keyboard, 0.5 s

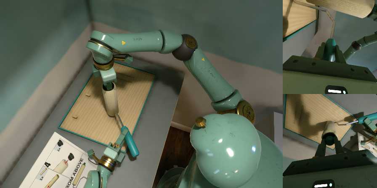R -103 625 440, -1 100 2, 39 2 -92, 27. L -29 761 284, 46 0 89, 0 -100 0, 31. Base. Camera 911, 4 84 53, 100 -5 0

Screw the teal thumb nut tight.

R> i1 e38 x5 L> x10
